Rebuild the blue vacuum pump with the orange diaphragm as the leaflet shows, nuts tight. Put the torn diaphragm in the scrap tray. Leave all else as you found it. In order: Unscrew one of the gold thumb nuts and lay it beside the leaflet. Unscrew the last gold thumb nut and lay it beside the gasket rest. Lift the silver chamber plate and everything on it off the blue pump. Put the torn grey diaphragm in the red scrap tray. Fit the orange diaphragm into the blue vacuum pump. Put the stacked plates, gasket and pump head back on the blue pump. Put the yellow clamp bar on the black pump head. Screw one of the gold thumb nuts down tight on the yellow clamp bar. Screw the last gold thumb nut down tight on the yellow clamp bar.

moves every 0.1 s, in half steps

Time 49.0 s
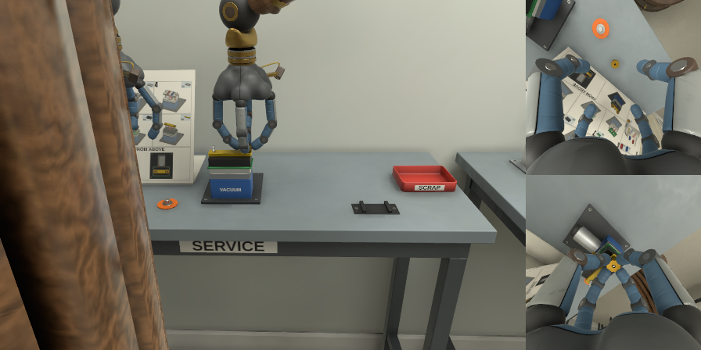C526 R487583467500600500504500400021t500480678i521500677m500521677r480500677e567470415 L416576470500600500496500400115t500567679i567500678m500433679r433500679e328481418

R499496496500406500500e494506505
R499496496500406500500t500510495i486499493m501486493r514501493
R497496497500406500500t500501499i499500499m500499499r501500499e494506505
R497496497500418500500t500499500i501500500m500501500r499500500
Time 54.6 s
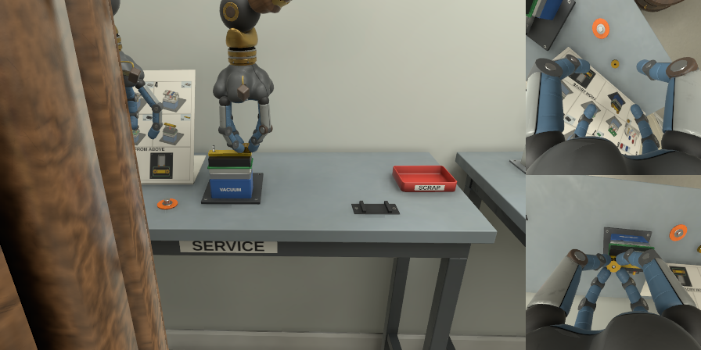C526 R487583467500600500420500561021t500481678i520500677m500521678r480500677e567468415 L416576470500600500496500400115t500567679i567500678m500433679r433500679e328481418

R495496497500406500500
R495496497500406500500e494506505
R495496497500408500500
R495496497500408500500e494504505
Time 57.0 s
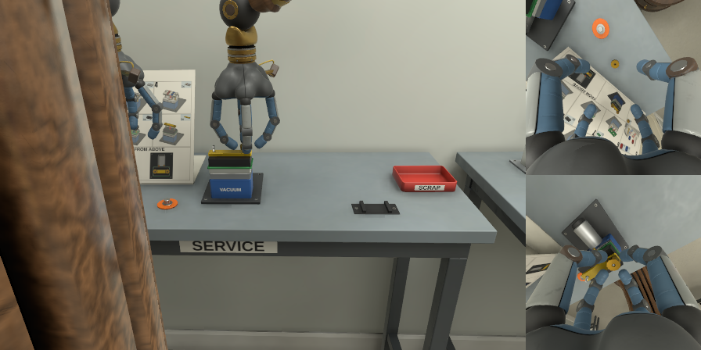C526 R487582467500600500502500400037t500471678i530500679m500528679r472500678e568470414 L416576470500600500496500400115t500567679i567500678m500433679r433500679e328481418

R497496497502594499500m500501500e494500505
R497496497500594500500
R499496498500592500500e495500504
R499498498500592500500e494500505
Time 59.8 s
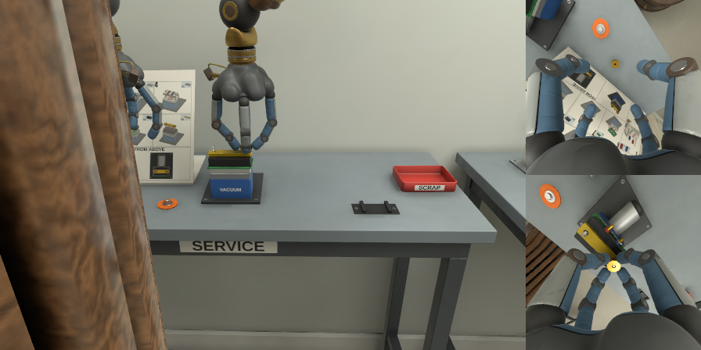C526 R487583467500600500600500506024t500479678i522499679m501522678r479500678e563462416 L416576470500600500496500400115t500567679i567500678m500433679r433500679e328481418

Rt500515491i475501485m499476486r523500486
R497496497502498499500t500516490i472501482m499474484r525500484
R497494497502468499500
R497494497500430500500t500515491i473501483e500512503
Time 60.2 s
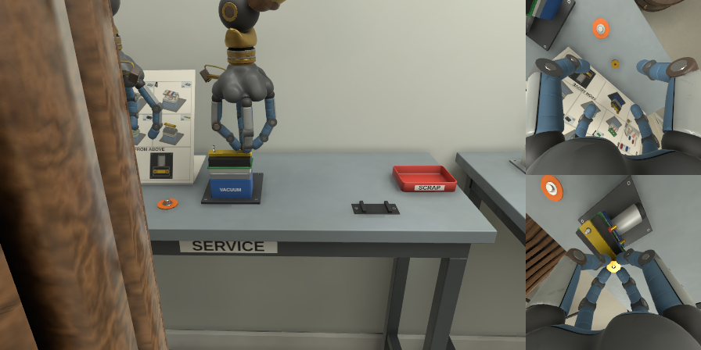C526 R487583467501600500597499523021t500480677i521499678m501521678r480500677e564462416 L416576470500600500496500400115t500567679i567500678m500433679r433500679e328481418

R497494497500410500500
R497494497500406500500e498512504
R497494497500406500500
R497494497500406500500e500512503
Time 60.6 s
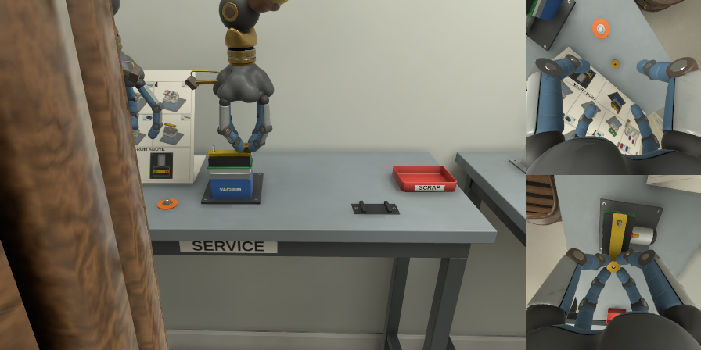C526 R487583467500600500558500581021t500480677i520500678m500521678r480500677e565464416 L417576470500600500496500400115t500567679i567500678m500433679r433500679e328481418

R497494497500406500500
R497494497500406500500e500512503
R497494497500408500500
R497494497500408500500e494506505
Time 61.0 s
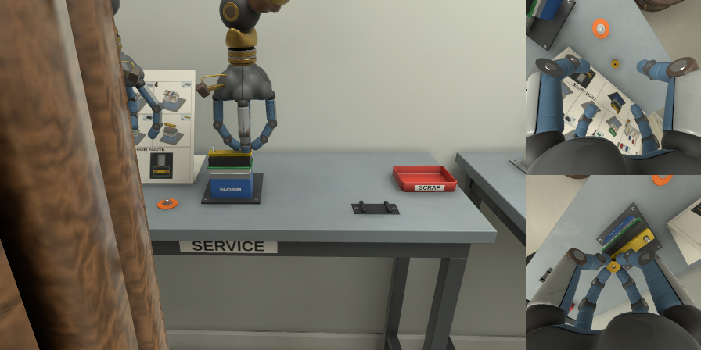C526 R487583467500600500499500600021t500480677i520500678m500521678r479500677e566466415 L416576470500600500496500400115t500567679i567500678m500433679r433500679e328481418

R497494497499406498500
R496494498499406498500e497512505
R496494498500406500500e498510504
R497494497500406500500
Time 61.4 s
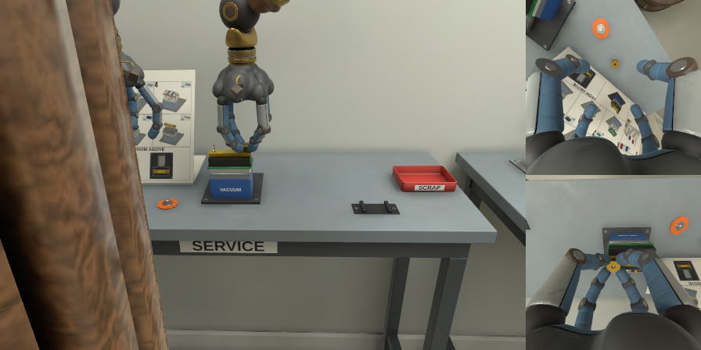C526 R487583467500600500433500575021t500480677i520499678m500521677r479499677e566467415 L416576470500600500496500400115t500567679i567500678m500433679r433500679e328481418

R497494497500406500500e494506505
R497494497500408500500
R495494497500408500500e494506505
R495494497500406500500
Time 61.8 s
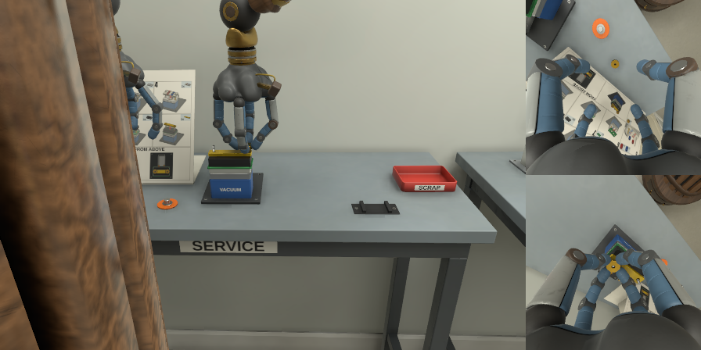C526 R487583467500600500400500504021t500480677i520499678m500521677r479499677e566468415 L417576470500600500496500400115t500567679i567500678m500433679r433500679e328481418

R496494495500406500500i474500483m501475484r525502484e498512504
R497494497500406500500e498510504
R497494497500406500500e494506505
R496494495500406500500
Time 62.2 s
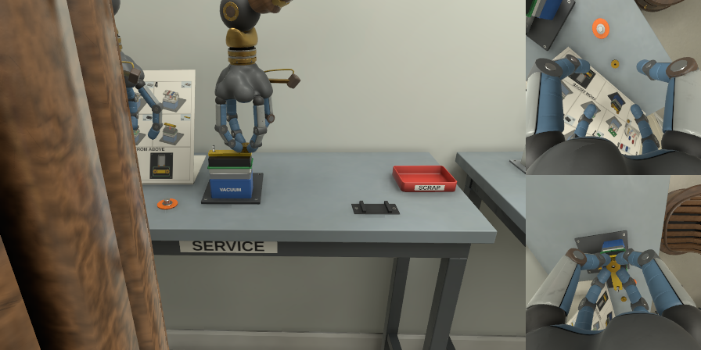C526 R487583467500600500422500437021t500480677i520499678m501520677r480500677e567469415 L416576470500600500496500400115t500567679i567500678m500433679r433500679e328481418

R496494495500406500500e494506505
R497494497500406500500i473501483m500476485r525502485
R496494495500406500500e494504505
R496494495500408500500
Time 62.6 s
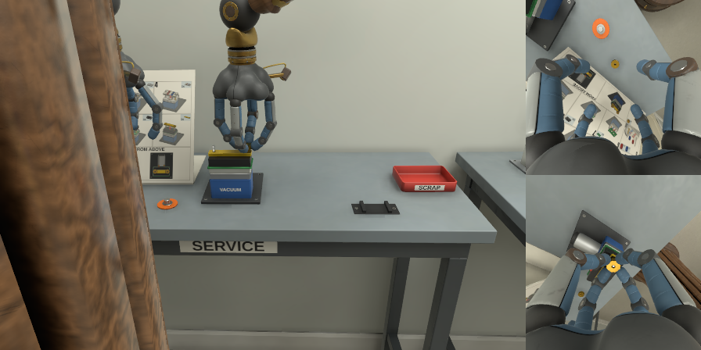C526 R487583467500600500483500401021t500479677i521498678m501520677r480500677e567469415 L417576470500600500496500400115t500567679i567500678m500433679r433500679e328481418

R497494497500408500500e495506504
R497494497500406500500
R497494497500406500500t500510495i482501490m500484491r516501491e500510503
R497494497500406500500t500502499i495500498m500496498r504500498e494504505
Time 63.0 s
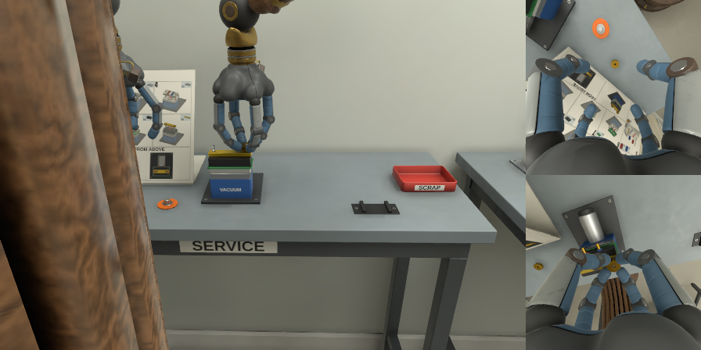C526 R487583467500600500552500415022t500479677i521499678m501521678r480500677e567471415 L416576470500600500496500400115t500567679i567500678m500433679r433500679e328481418

R497494497500414500500t500499500i501500500m500501500r499500500
R497494497500446500500t500498500i501500500r499500500
R497496497500488500500i501500499m500501499r498500499
R497498497500538500500t500498500i501499499m500501499e492498507
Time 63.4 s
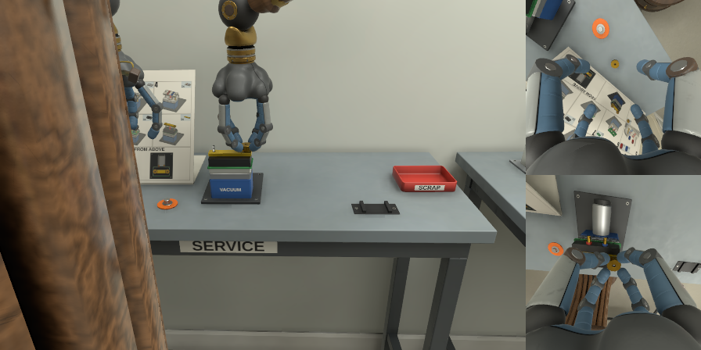C526 R487582467500600500573500432027t500477677i524499679m501523678r478500677e568471415 L416576470500600500496500400115t500567679i567500678m500433679r433500679e328481418

R499498498500576500500t500497500i502499499m500503499r497500500
R499496498500592500500t500498500e494500505
R499496496502594499500t500499500i503500500r497500501
R499496496502594499500t500498501i503501500m499502501r497500501e495500504
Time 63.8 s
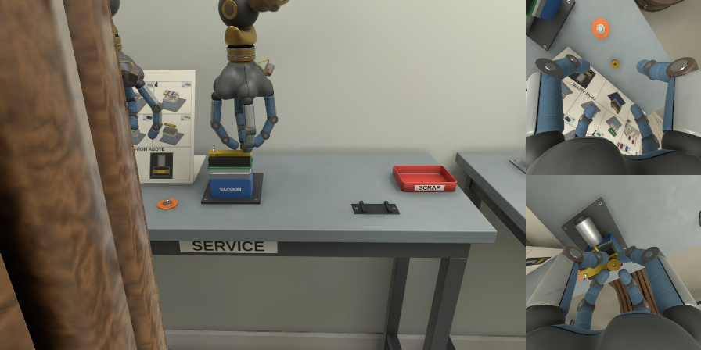C526 R487582467500600500513500401032t500475677i526498678m501526677r475500678e567469415 L416576470500600500496500400115t500567679i567500678m500433679r433500679e328481418

R499496496500592500500t500497501m499502501r497500501
R499496498500592500500t500497501i502501501m499502502r497500501e495500504
R499498498500594500500m500502501
R499498498500594500500i501501501e494502505
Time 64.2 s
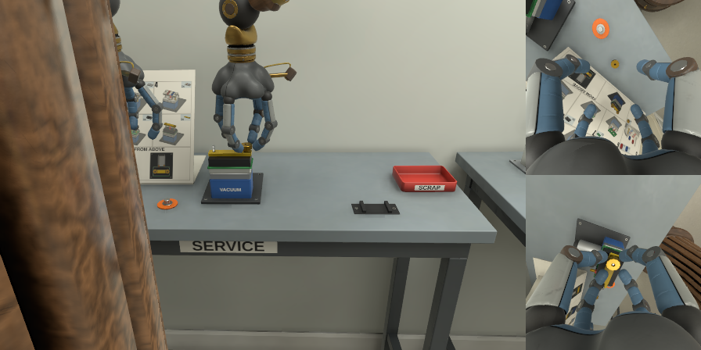C526 R487582467500600500445500417037t500472678i529499679m500528679r472500678e567469415 L416576470500600500496500400115t500567679i567500678m500433679r433500679e328481418

R499498498502592499500t500499500m500501500
R497496497502592499500e494498505
R497496497500594500500e490494506
R499498498500594500500
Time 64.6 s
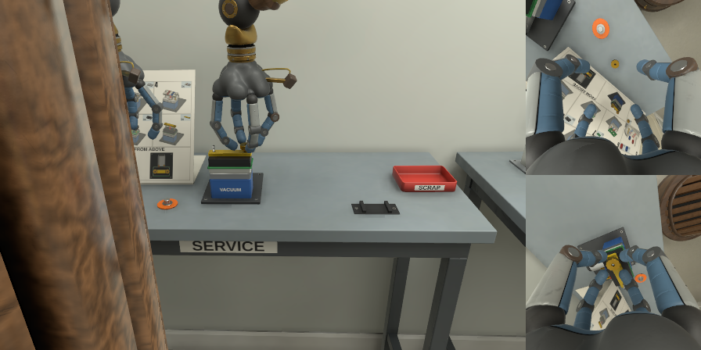C526 R487582467500600500404500474039t500471678i529500679m500529679r471500679e567467415 L416576470500600500496500400115t500567679i567500678m500433679r433500679e328481418

R497498497500592500500e494504505
R497498497500592500500
R497498497500592500500e492500507
R499498498500592500500
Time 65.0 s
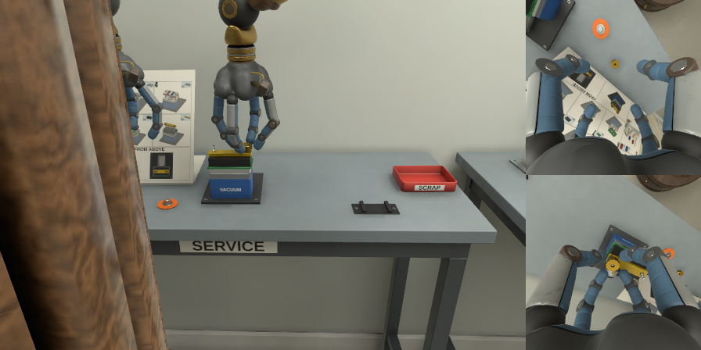C526 R487582467500600500410500543039t500471678i529500679m500529679r471500679e566467415 L416576470500600500496500400115t500567679i567500678m500433679r433500679e328481418

R499498498500594500500e494500505
R499498498500594500500
R497496497502592499500e490494506
R499498496502592499500
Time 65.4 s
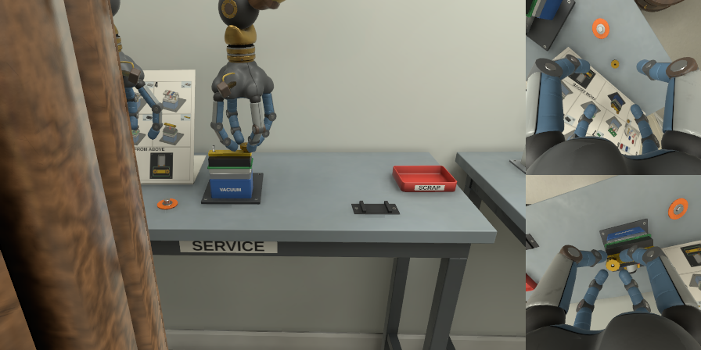C526 R487582467500600500452500588039t500471678i529500679m500529679r471500679e565465415 L416576470500600500496500400115t500567679i567500678m500433679r433500679e328481418

R500498497500594500500e495500504
R499498498501594502500e495500504
R499498498501592502500e490494506
R497500497500592500500
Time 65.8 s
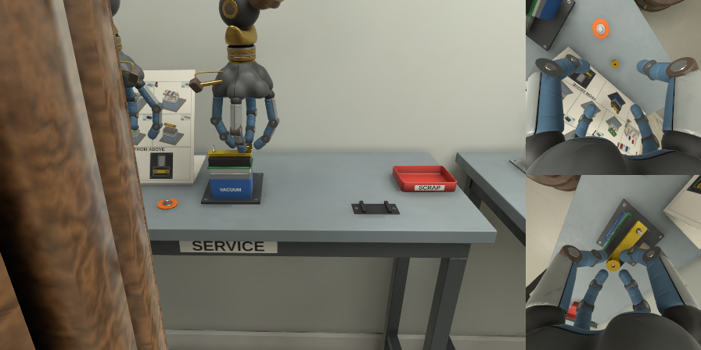C526 R487582467500600500530500595039t500471678i529500679m500529679r471500679e565463415 L416576470500600500496500400115t500567679i567500678m500433679r433500679e328481418

R497500497500594500500i498500499
R497500497500594500500t500505500i494500499m500495500r504500500e494502505
R500498497500592500500t500509500
R500498497502592499500t500504500i495500500m500495500r505500500e490494506
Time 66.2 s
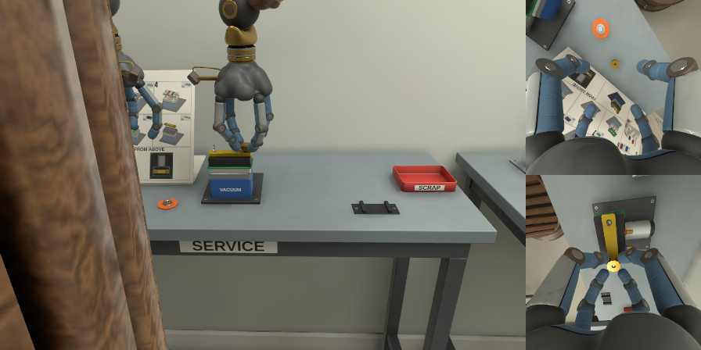C526 R487582467500600499585500552028t500477679i524500678m500525679r475500679e564463416 L416576470500600500496500400115t500567679i567500678m500433679r433500679e328481418

R500500497502592499500t500504500i496500500m500495500r505500500
R497500497500580500500t500503500i496500500m500495500r505500500e490496506
R497500497500546500500t500504498i494500497m500494497r506500497
Rt500510494i483501490m499483490r515500491
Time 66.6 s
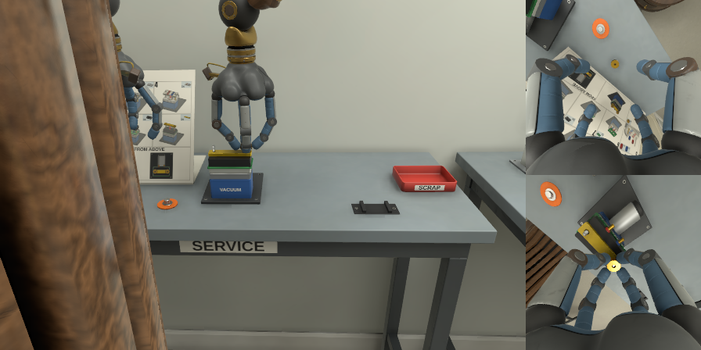C526 R487582467501600500600499508024t500479678i522499679m501522679r479500678e563461416 L416576470500600500496500400115t500567679i567500678m500433679r433500679e328481418

Rt500514491i477501486m499477486r521500487
Rt500511493i481501489m499481489r517500490
R497496497500488500500t500511494i482501490e508524501
R497496497500454500500e519544497
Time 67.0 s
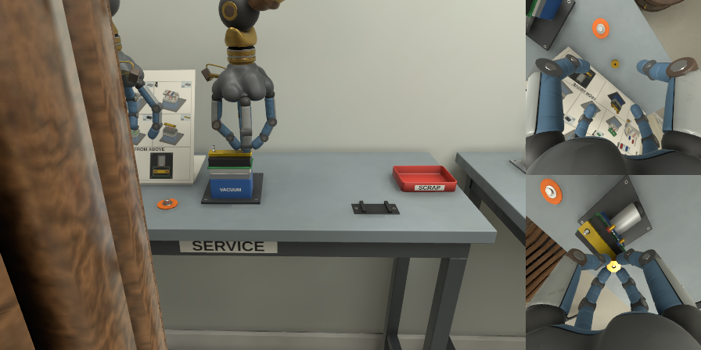C526 R487583467500600500599500516022t500480677i521500678m500522678r479500678e564462416 L416576470500600500496500400115t500567679i567500678m500433679r433500679e328481418

R497496497500420500500t500513493i479500488m500479488r519500489
R497496497500408500500t500515492i477500486m501476486r522501487
R497496497500406500500t500516491i474499484m501474484r524501485e500510503
R497496497500406500500t500516490
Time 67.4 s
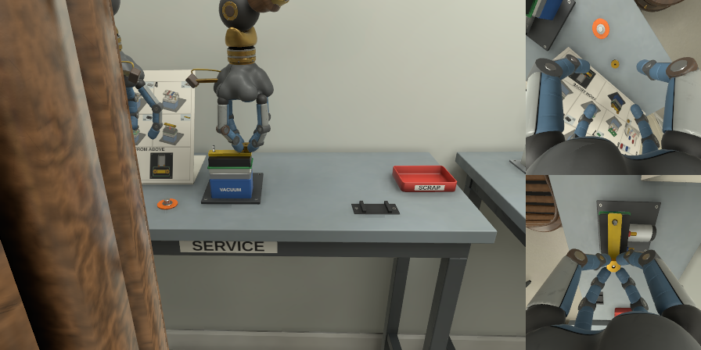C526 R487583467500600500565500576021t500480677i520500678m499521678r479499678e566467415 L416576470500600500496500400115t500567679i567500678m500433679r433500679e328481418

R497496497500406500500m502474483e495506504
R497496497500406500500i475499484
R497496497500406500500e500510503
R497496497500408500500
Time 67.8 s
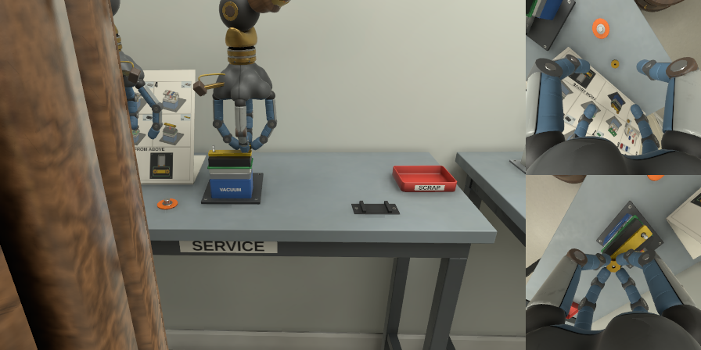C526 R487583467500600500499500600021t500480677i520500677m499521678r479499677e567468415 L417576470500600500496500400115t500567679i567500678m500433679r433500679e328481418

R497496497500408500500e494504505
R496494498500406500500
R496494498500406500500r525502485e494506505
R497494497500408500500
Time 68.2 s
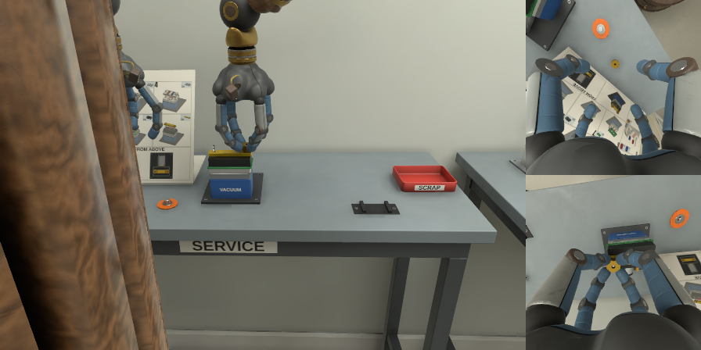C526 R487583467500600500441500581021t500480677i520500677m499521677r479499677e567469415 L417576470500600500496500400115t500567679i567500678m500433679r433500679e328481418

R497494497500408500500e494508505
R497496497500406500500
R496494498500406500500e497510505
R497494497500408500500
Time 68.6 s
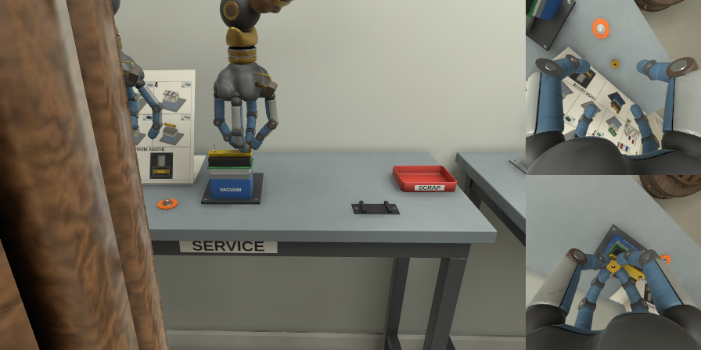C526 R487583467500600500401500514021t500480677i520499677m500521677r479499677e568470415 L417576470500600500496500400115t500567679i567500678m500433679r433500679e328481418

R497496497500408500500m502475484e494504505
R496494495500406500500
R495494497500406500500e494504505
R496496498500406500500
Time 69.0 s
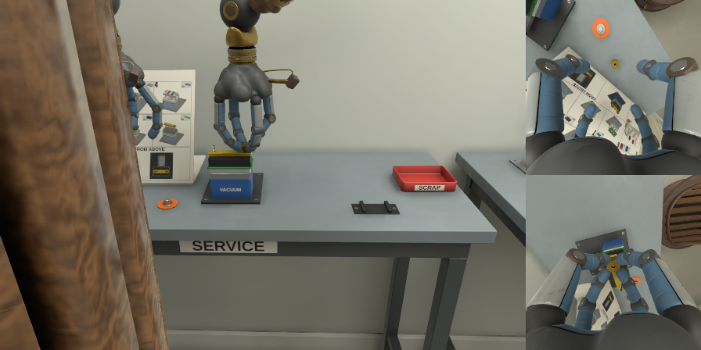C526 R487583467500600500416500445021t500480677i521499677m500521677r480499677e568470415 L417576470500600500496500400115t500567679i567500678m500433679r433500679e328481418

R496496495500406500500e494504505
R496494495500408500500
R496494495500408500500e494504505
R497496497500406500500
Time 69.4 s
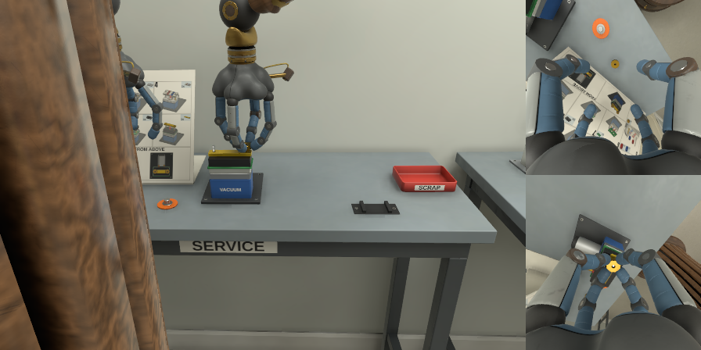C526 R487583467500600500473500404021t500480677i521499678m500521677r480500677e568471415 L416576470500600500496500400115t500567679i567500678m500433679r433500679e328481418

R496496495500406500500e500508503
R496494495500408500500
R497496497500408500500t500516491i476500485m502477486r523503486e495506504
R497494497500406500500t500508496i488500494m501488494r511501494
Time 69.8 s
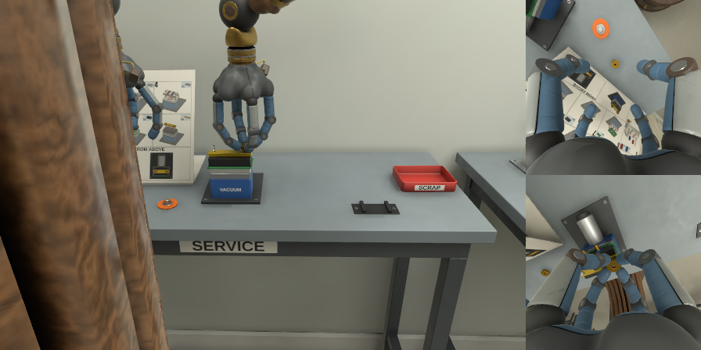C526 R487583467500600500542500409021t500480677i521499678m501521678r480500677e568471415 L417576470500600500496500400115t500567679i567500678m500433679r433500679e328481418

R497494497500406500500t500499500i499500500m499500500r500499500e495504504
R497496497500424500500t500499500i501500500m499501500r499500500
R497496497500462500500t500498500r498500500
R497496497500508500500t500498500i501499499m500501499
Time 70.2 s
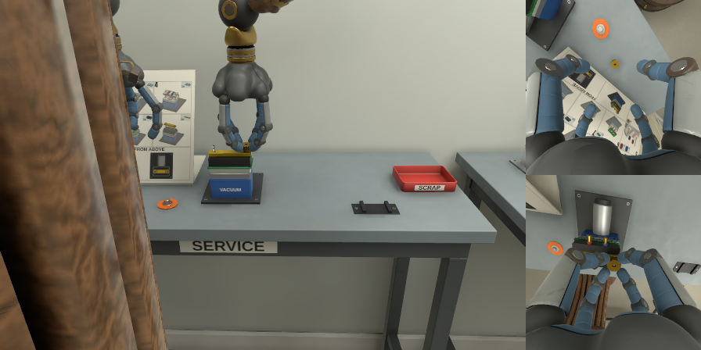C526 R487582467500600500576500435026t500477678i524500679m500523678r478500678e568472414 L416576470500600500496500400115t500567679i567500678m500433679r433500679e328481418

R499496498500556500500t500497500i502499499m500502499r497500500e495500504
R499498498500584500500t500497500i503499499m500503499r496500500
R499496498500592500500r497500500e495500504
R499496496500594500500t500498501i503501501m500503501r497500501
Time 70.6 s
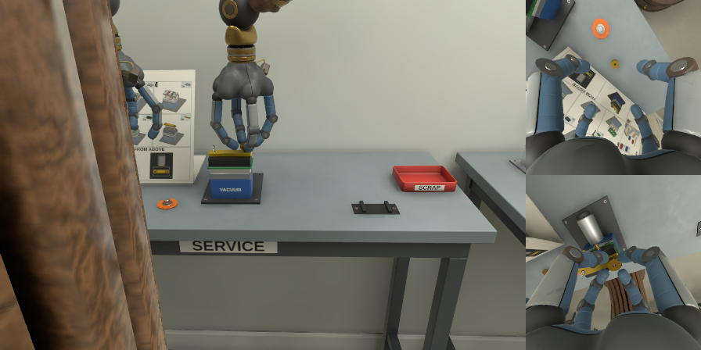C526 R487582467500600500524500403032t500474678i527499678m500526677r474500678e568471414 L416576470500600500496500400115t500567679i567500678m500433679r433500679e328481418

R499496496502594499500t500498501m500503501r497500501e495502504
R497498497502592499500t500497501i502501501e494502505
R499496498500592500500m500502501e494500505
R499496498500592500500r499500500
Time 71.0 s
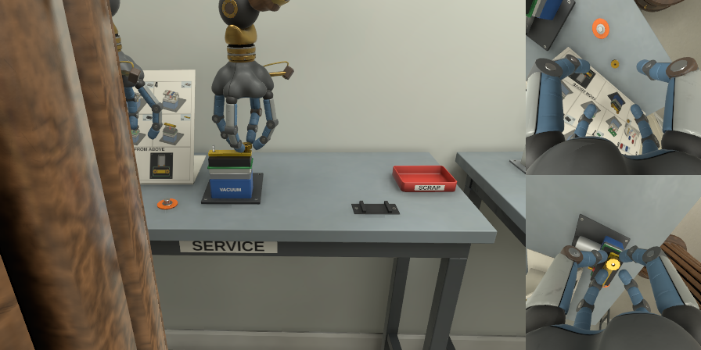C526 R487581467500600500455500411038t500471679i528500679m500529679r472500679e568470414 L416576470500600500496500400115t500567679i567500678m500433679r433500679e328481418

R499498498500592500500r499500500e494502505
R497498497500592500500
R497498497500592500500e494500505
R497498497500592500500
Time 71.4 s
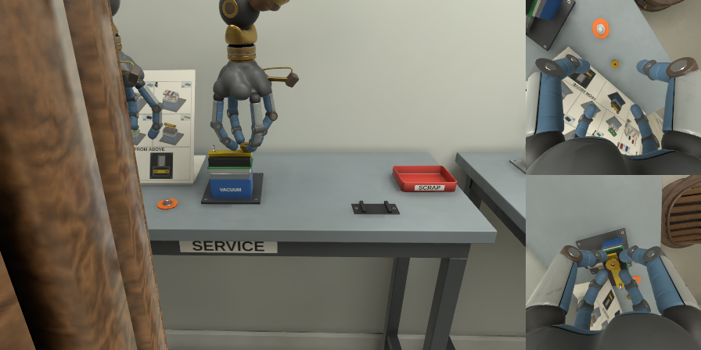C526 R487581467500600500408500462038t500471679i529500679m500529679r471500679e568470414 L416576470500600500496500400115t500567679i567500678m500433679r433500679e328481418

R499498498502594499500e494500505
R499498498500594500500e490496506
R499498498500592500500
R499498498500592500500
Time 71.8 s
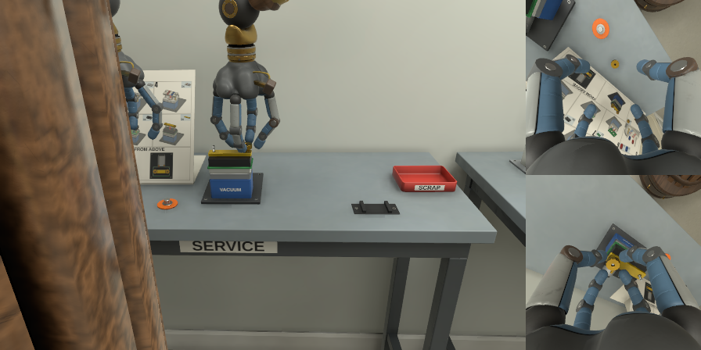C526 R487582467500600500405500532038t500471679i529500679m500529679r471500679e567469415 L416576470500600500496500400115t500567679i567500678m500433679r433500679e328481418

R499498496500592500500e492500507
R499498496500592500500
R497496497500592500500e494500505
R497498497500592500500
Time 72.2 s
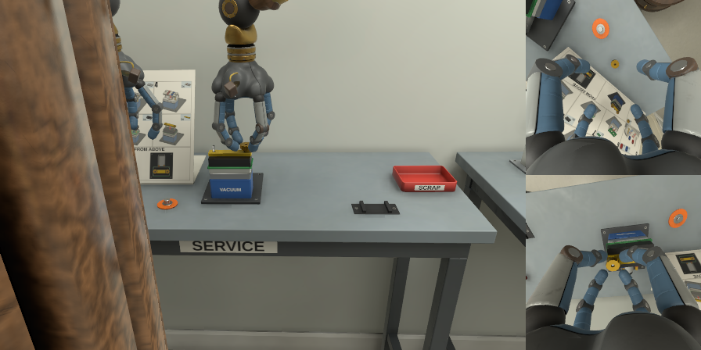C526 R487581467500600500449500586038t500471679i529500679m500529679r471500679e567468415 L416576470500600500496500400115t500567679i567500678m500433679r433500679e328481418

R499498498500592500500e494502505
R499498498500592500500
R499498498502592499500e494500505
R497500497502592499500e494496505
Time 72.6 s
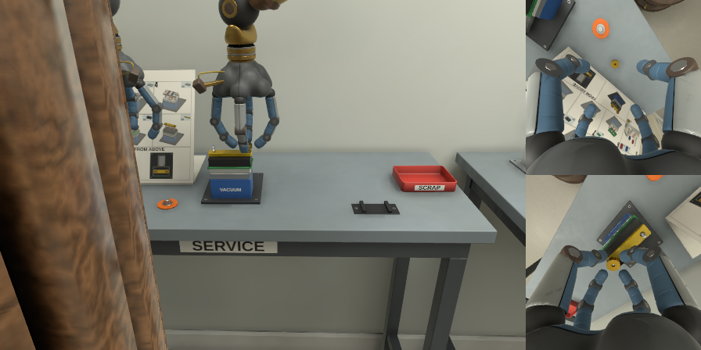C526 R487582467501600500517500599038t500471679i529500679m500529679r471500679e566467415 L416576470500600500496500400115t500567679i567500678m500433679r433500679e328481418

R497498497500592500500e490494506
R497498497501592502500t500503500i498500500m500497500r502500500
R499500498500592500500t500505500i496500500m500495500r504500500e495502504
R500500497500594500500t500505500i495500500m500495500r504500500
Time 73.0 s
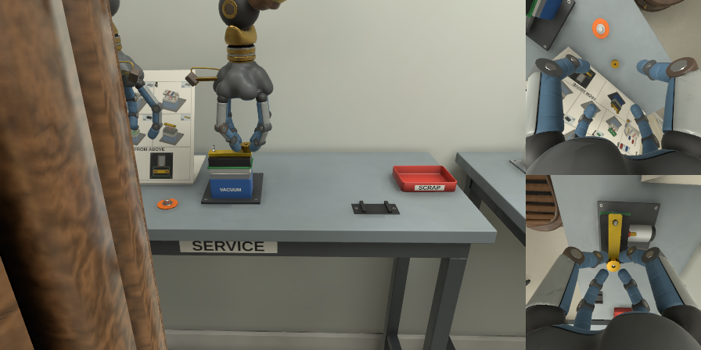C526 R487582467500600500577500564032t500475679i526500679m500526679r473500679e566466415 L416576470500600500496500400115t500567679i567500678m500433679r433500679e328481418

R500500497502594499500t500505500i495500500m500495500r505500500e492500507
R499500496502592499500t500505500i495500500m500495500r505500500
R497498497500566500500i496500500m500496500r505500500e494500505
R497498497501530502500t500504498i494500497m500493496r506500497
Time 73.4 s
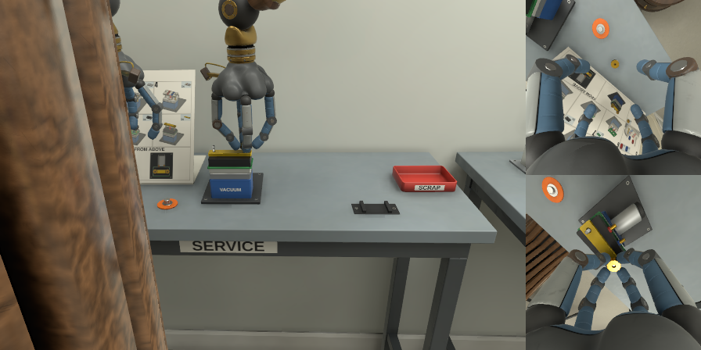C526 R487582467501600500599500514025t500479680i523499679m501523680r478500679e565465416 L416576470500600500496500400115t500567679i567500678m500433679r433500679e328481418

Rt500511493i483501490m499482489r515500491
Rt500513492i481501488m499479487r518500489
R499498498500498500500t500510494i484501491m499483490r514500492
R497496497500474500500t500511494i482502490m499481489r516501491
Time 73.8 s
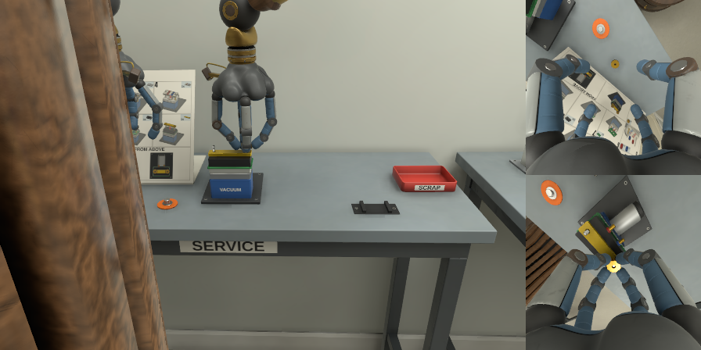C526 R487582467500600500599500514022t500480678i521499678m500522678r479499678e565465415 L416576470500600500496500400115t500567679i567500678m500433679r433500679e328481418

R497496497500438500500t500512493m500480489e494506505
R497496497500414500500t500513493i481501489m500479488r518502490
R497496497500408500500t500514492i478500487m501476486r521502488
R499496498500408500500t500517490i475500484m501472483r524502485e498512504
